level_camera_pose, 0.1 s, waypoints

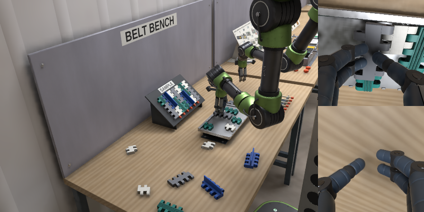R 493 750 1819, 1 100 0, 2 0 -100, 16, tips 0 -17 145, 12 16 146, -12 16 146. L 272 727 1350, 0 100 0, 58 0 82, 6, tips 0 10 145, 12 -13 147, -12 -12 147. Base. Camera 1641, -4 45 89, 100 8 0
R623688705501600500502500400016t500500500i500500500m500500500 L568682587500600500558500582006t500500500i500500500m500500500 B500500500

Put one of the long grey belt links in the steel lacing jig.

R623687705 L568685588500600500558500581000t500484492i500514494m500515494
